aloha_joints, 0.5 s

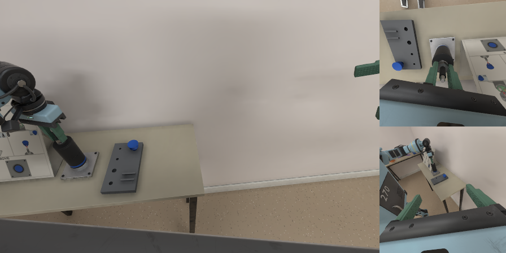R joints 62 87 -34 116 -35 62 -53, 365 -284 434, 24 88 -41, 97 -24 4, 110. L joints 65 67 -54 96 -101 97 -163, 432 452 172, -1 -1 -100, 12 99 -1, 23. Torso joints 516. Base. Head 4 46. Camera 93 6 602, 69 5 -72, 7 -100 0
[1.134, 1.173, -0.938, 1.667, -1.763, 1.694, -2.848, 0.21, 1.075, 1.517, -0.594, 2.023, -0.610, 1.078, -0.917, 1.00, 0.516, 0.000, 0.000, 0.000, 0.070, 0.802]

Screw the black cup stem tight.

[1.133, 1.173, -0.937, 1.667, -1.763, 1.694, -2.840, 0.33, 1.075, 1.517, -0.594, 2.023, -0.610, 1.078, -0.916, 1.00, 0.516, 0.000, 0.000, 0.000, 0.070, 0.802]
